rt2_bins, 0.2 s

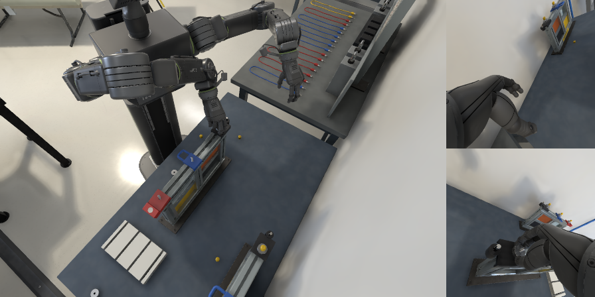R 334 108 272, 1 0 -100, 98 -18 1, 18, tips 7 33 103, 22 62 108, 3 65 109, -8 34 56, -18 33 49. L 397 357 342, 0 0 -100, -98 18 0, 62, tips 13 -2 104, 20 -76 105, 5 -77 105, -8 -33 56, -18 -33 50. Base. Camera 747 -193 965, -40 32 -86, 59 81 2

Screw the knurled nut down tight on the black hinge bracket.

0 128 128 128 128 128 128 248 128 128 128 128 128 128 128 128 128 128 128 128 128 128 128 128 128 128 128 128 128 59 128 128 128 128 128 128 128 128 128 128 128 128 128 128 128 128 128 128
